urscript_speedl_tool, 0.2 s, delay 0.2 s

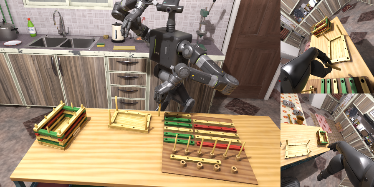R -34 304 1134, 0 100 0, -78 0 -63, 96, tips 15 -12 123, 21 106 124, 4 106 125, -13 107 122, -28 104 102. L 129 632 911, -1 100 -3, 98 1 20, 4, tips 15 -34 124, 24 -55 125, 7 -53 125, -10 -41 60, -22 -40 54. Base. Camera 806, 1 54 84, 100 -2 0

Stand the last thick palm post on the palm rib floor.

speedl(in_tool([-0.001, 0.004, 0.001, 0.00, 0.00, 0.00]), a=5) # right
rq_move(0) # right
set_thumb([0.000, 0.000, 0.000]) # right
set_index([0.000, 0.000, 0.000]) # right
set_middle([0.000, 0.000, 0.000]) # right
set_ring([0.000, 0.000, 0.000]) # right
set_little([0.000, 0.000, 0.000]) # right
speedl(in_tool([0.061, -0.058, 0.023, -0.01, 0.02, 0.24]), a=5) # left
rq_move(255) # left
set_thumb([0.000, 0.000, 0.000]) # left
set_index([0.000, 0.000, 0.000]) # left
set_middle([0.000, 0.000, 0.000]) # left
set_ring([0.000, 0.000, 0.000]) # left
set_little([0.000, 0.000, 0.000]) # left
set_base([0.000, 0.000, 0.00])
